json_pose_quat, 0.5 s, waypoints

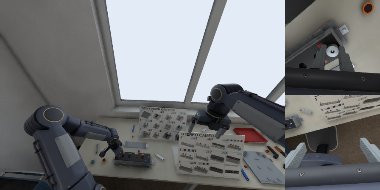R 400 -197 428, 0 0 -100, 0 -100 0, 110. L 345 278 91, 0 0 -100, 50 87 0, 23. Base. Camera 59 21 831, 81 20 -55, 24 -97 0
{"right": {"position": [0.400, -0.197, 0.428], "rotation": [0.000, 1.000, 0.000, -0.001], "gripper": 0.110}, "left": {"position": [0.345, 0.278, 0.091], "rotation": [0.001, 0.258, 0.966, 0.000], "gripper": 0.023}, "base": [0.000, 0.000, 0.000]}

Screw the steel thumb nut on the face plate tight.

{"left": {"position": [0.344, 0.278, 0.089], "rotation": [0.000, 0.257, 0.966, 0.000], "gripper": 0.038}}
